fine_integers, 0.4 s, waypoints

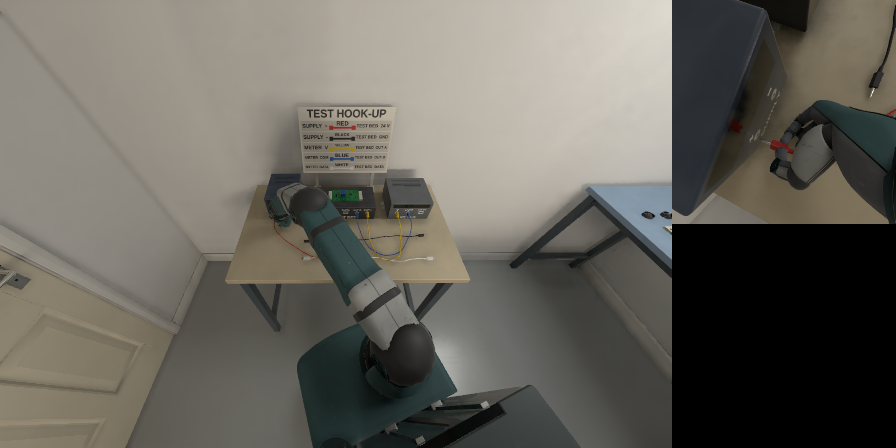R 774 181 43, 65 54 -53, -20 -56 -81, 1, tips 18 34 106, 19 56 108, 7 46 62. Base. Head -20 50. Camera 13 147 840, 61 -22 -76, -34 -94 0
77412,18070,4321,-21211,6256,-6858,146,1751,3423,10639,1889,5583,10821,669,4556,6243,0,0,0,-3476,8657

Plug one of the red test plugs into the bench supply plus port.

77571,17905,4237,-21248,6647,-6690,0,1893,4060,10308,2055,4824,10299,670,4566,6245,2,0,2,-3476,8657
